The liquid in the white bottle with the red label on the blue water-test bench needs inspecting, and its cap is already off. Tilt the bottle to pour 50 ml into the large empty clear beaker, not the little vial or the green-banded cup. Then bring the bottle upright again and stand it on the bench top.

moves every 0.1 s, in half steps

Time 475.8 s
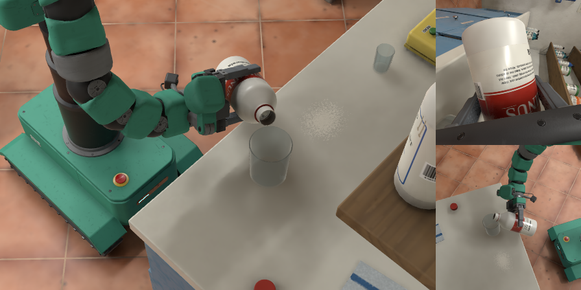C557 R517762457586523546500410545079e440693447

R500494504505502502500
R501494503505502502500
hold
hold
hold
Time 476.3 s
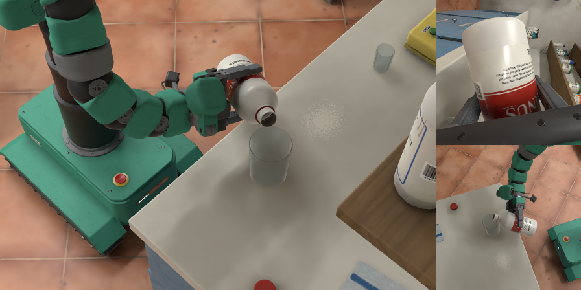C557 R518762458586523546502409542079e441693447

R498496504502500501500
R498494504504502502500
R499494502505502502500
R499494502505500502500
R499494502505500502500
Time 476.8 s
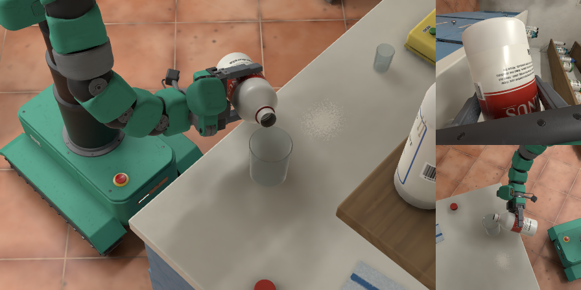C557 R518762458586523546504408539079e441692447

R499494502505502502500
R499494502
hold
hold
hold
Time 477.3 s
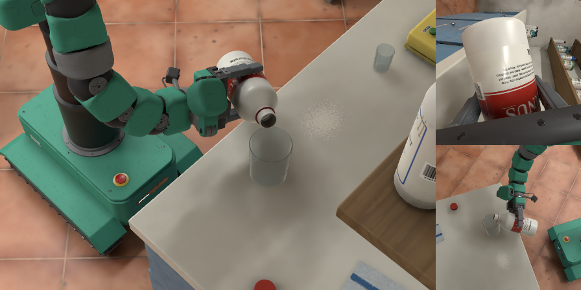C557 R518761458586523546505407537079e441692447

R497494501502500501500
R499494502505502502500
R499494502507502503500
R499494502505502502500
hold
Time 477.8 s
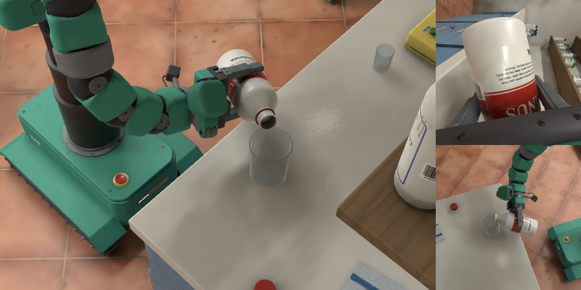C557 R518761458586523545508406533079e441692448

R499494502
hold
hold
hold
hold
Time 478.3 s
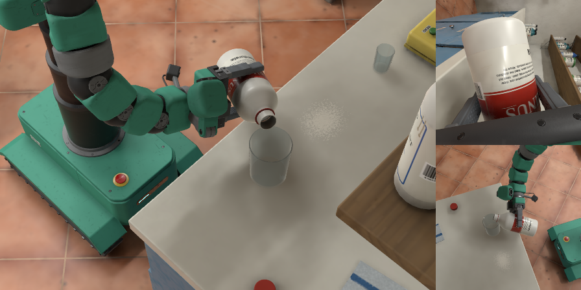C557 R518761459586523545508406533079e441692448

R499494502504500502500
R499492502505500502500
R499492502505502502500
R499494502505502502500
hold
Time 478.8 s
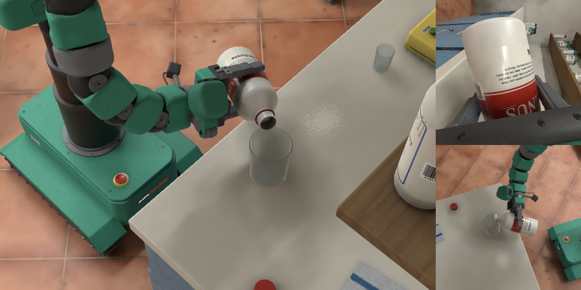C557 R518760459586523545510405529079e441691448

hold
hold
hold
hold
R499494502502500501500
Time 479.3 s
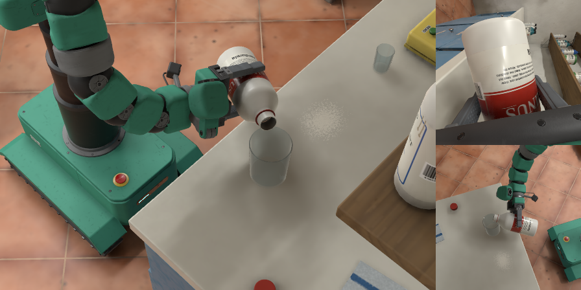C557 R518760459586523546510405529079e441691448

R499492502504500502500
R499492502504502502500
R499494502504502500500
hold
R498496499502500501500
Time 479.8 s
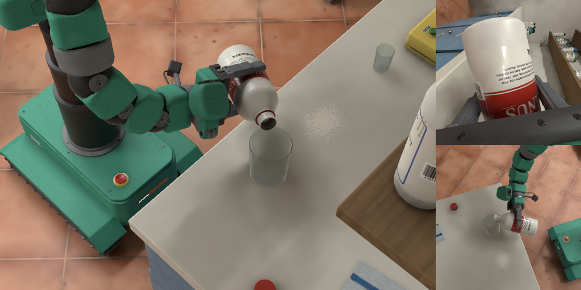C557 R518760459586522546511404526079e441691448

hold
hold
hold
hold
hold
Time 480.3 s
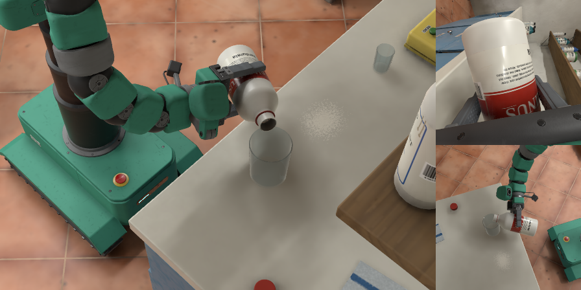C557 R518760459586523546512404525079e441691448

hold
hold
hold
hold
R499494502
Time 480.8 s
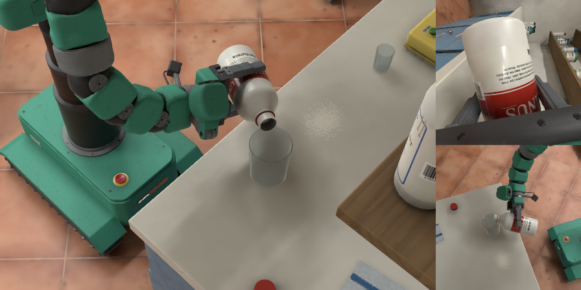C557 R518760459586523546512404525079e441691448

R499494502502500501500
hold
R499494502502500501500
hold
hold
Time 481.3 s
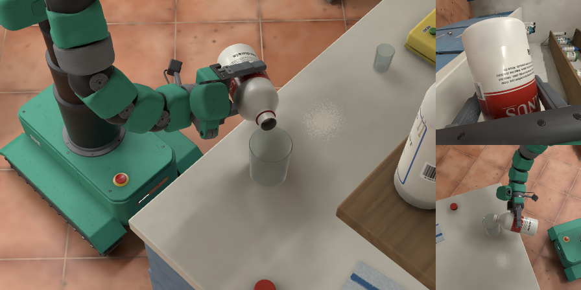C557 R518760459586523546512404524079e441690448

hold
hold
hold
R497496501502500501500
hold
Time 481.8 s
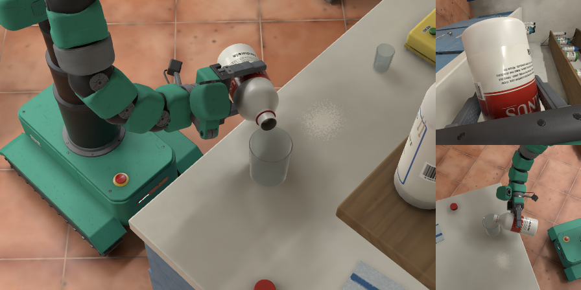C557 R518760459586523546513404524079e441691448

R499494502502502501500
hold
R499494502502500501500
hold
hold
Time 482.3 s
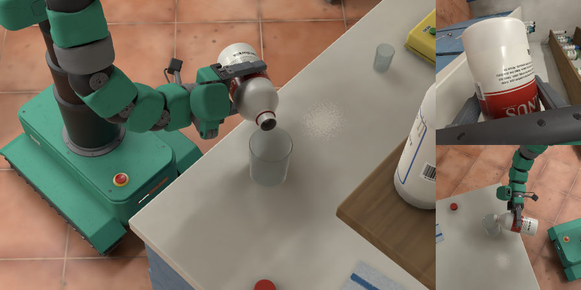C557 R518759459586523546514404523079e441690448

hold
hold
hold
hold
R499494502502500501500
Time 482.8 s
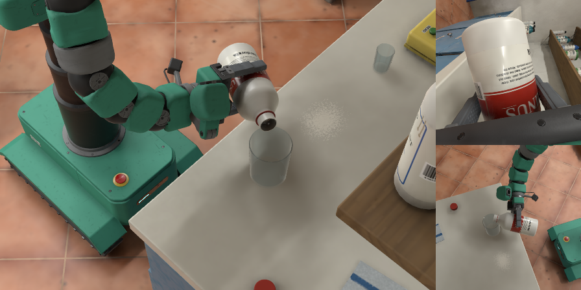C557 R518759459586523546514404523079e441690448

hold
R500494500502500501500
hold
hold
hold
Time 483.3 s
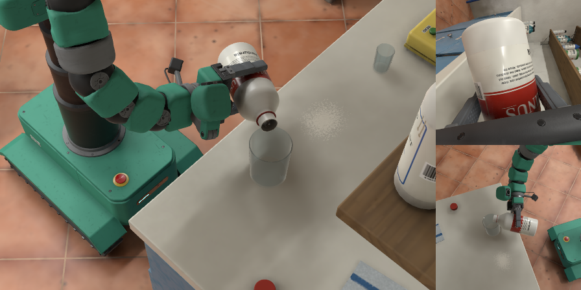C557 R518759459586523546514403522079e442690448

hold
hold
R497494501503500499500
hold
R499494502502502501500
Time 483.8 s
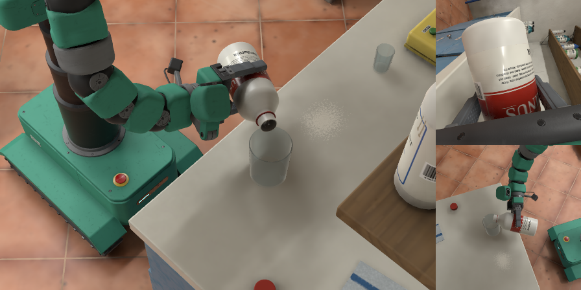C557 R518759459586522546514403521079e441690448

R499492502
R499492502502500501500
hold
hold
hold
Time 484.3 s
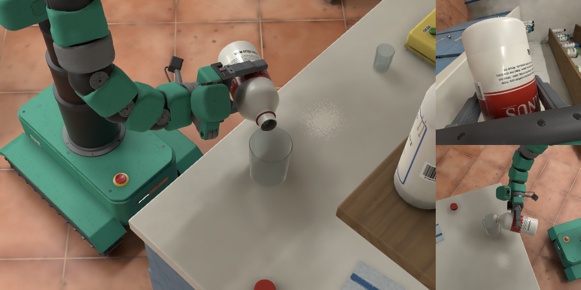C557 R518759459586523546515403520079e442690449

hold
hold
hold
R497494501502500501500
hold
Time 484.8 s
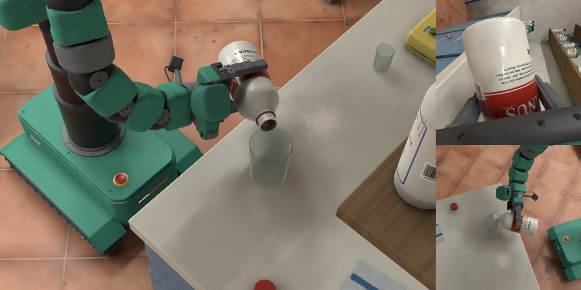C557 R518758459586523546515403519079e442690449

R499494502502500501500
hold
hold
hold
hold
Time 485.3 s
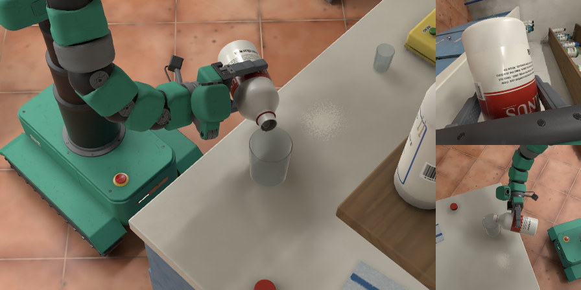C557 R518758459586523546516403518079e442689449

hold
R500494500502502501500
hold
R499494502502500501500
R497494501502500501500
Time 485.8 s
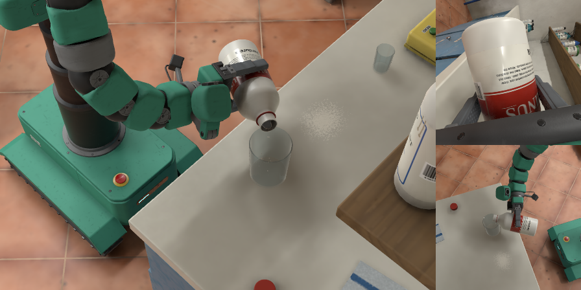C557 R519758459586523546517403517079e442689449

hold
hold
hold
hold
hold
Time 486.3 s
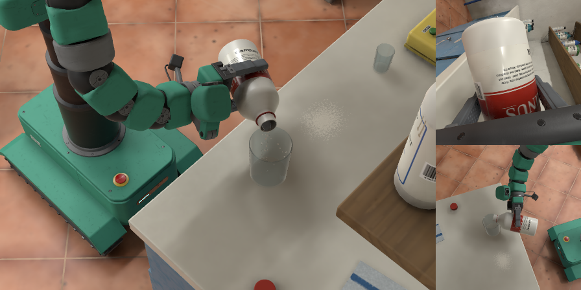C557 R518758459586523546517403517079e442689449

hold
hold
hold
hold
hold
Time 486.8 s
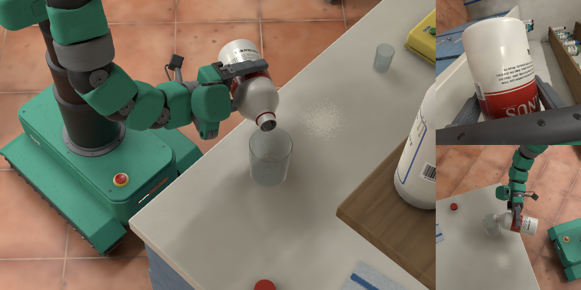C557 R519758459586523546517403517079e442689449

hold
hold
hold
hold
hold
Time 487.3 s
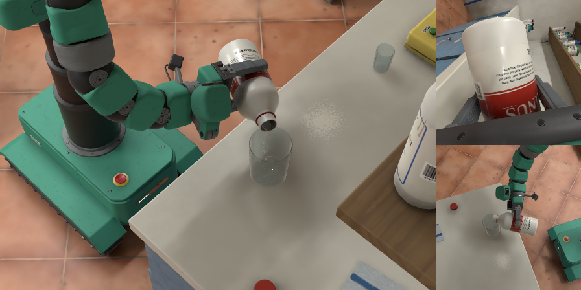C557 R518758459586523546517403517079e442689449

hold
hold
hold
hold
hold
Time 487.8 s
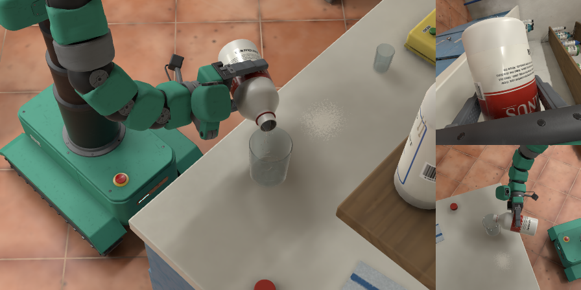C557 R519758459586523546517403517079e442689449

hold
hold
hold
hold
hold
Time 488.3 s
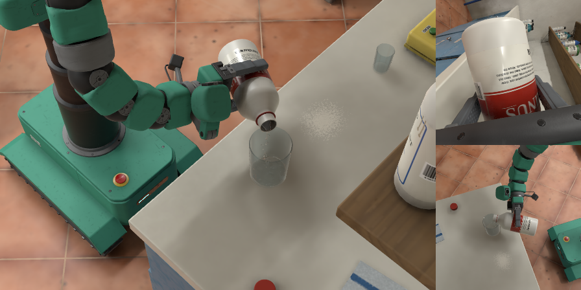C557 R518758459586523546517403517079e442689449

hold
hold
hold
hold
hold
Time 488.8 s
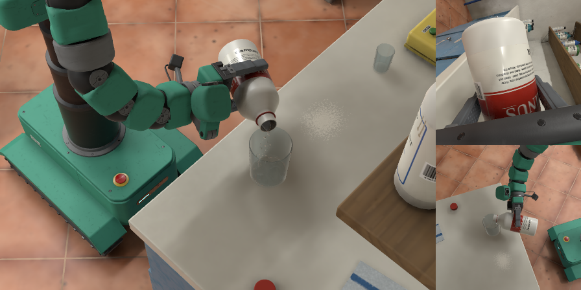C557 R518758459586523546517403517079e442689449

hold
hold
hold
hold
hold
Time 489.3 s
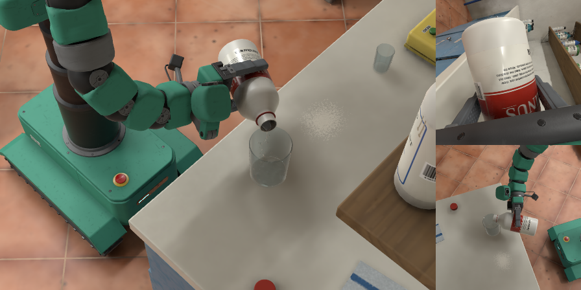C557 R518758459586523546517403517079e442689449

hold
hold
hold
hold
hold
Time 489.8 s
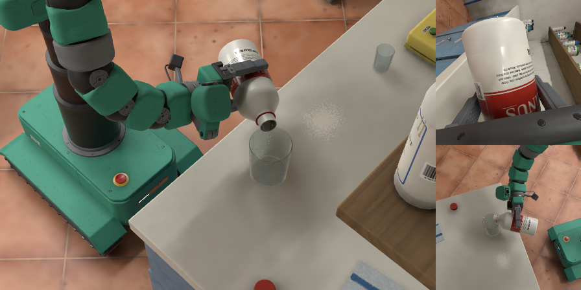C557 R518758459586523546517403517079e442689449

hold
hold
hold
hold
hold
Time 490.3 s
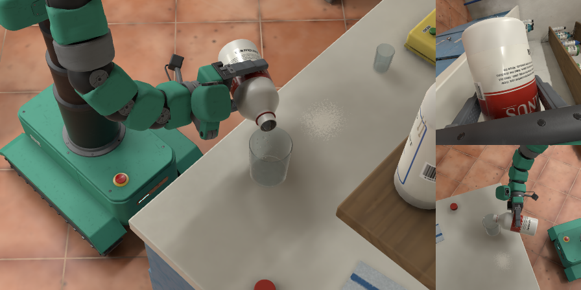C557 R518758459586523546517403517079e442689449

hold
hold
hold
hold
hold
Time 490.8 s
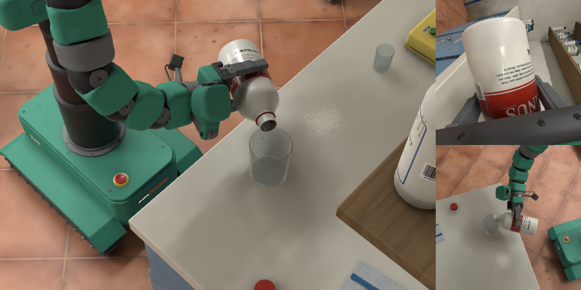C557 R518758459586523546517403517079e442689449

hold
hold
hold
hold
hold
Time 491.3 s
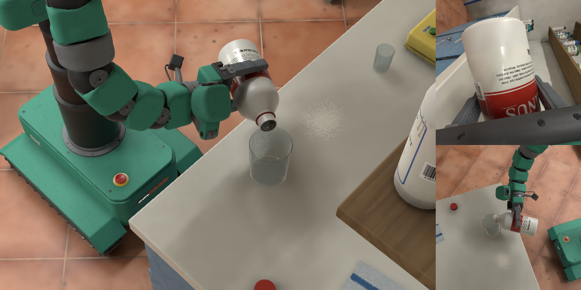C557 R518758459586523546517403517079e442689449

hold
hold
hold
hold
hold
